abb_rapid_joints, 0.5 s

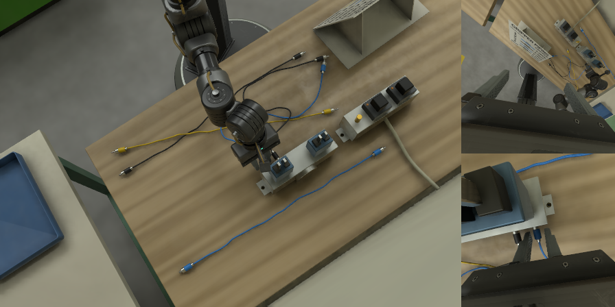R joints 3 -2 43 102 -35 -89 20, 403 -467 38, 23 -12 -97, -47 -88 0, 26. L joints 147 -3 -122 93 -49 55 -169, 457 1 571, 0 0 -100, 0 -100 0, 110. Torso joints 941. Base. Camera 535 -691 1111, -19 18 -96, 87 48 -8
T_ROB_R: MoveAbsJ [2.8,-1.6,43.2,102.4,-35.4,-88.5,20.1], vmax, fine, tool0;
T_ROB_R: g_MoveTo 25.8;
T_ROB_L: MoveAbsJ [147.4,-3.5,-122.1,93.0,-49.0,55.4,-169.4], vmax, fine, tool0;
T_ROB_L: g_MoveTo 110.0;
Set_torso [941.0];
Set_base [0.0,0.0,0.0];

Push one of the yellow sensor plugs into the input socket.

T_ROB_R: MoveAbsJ [3.5,-2.6,44.4,103.8,-35.8,-90.1,19.0], vmax, fine, tool0;
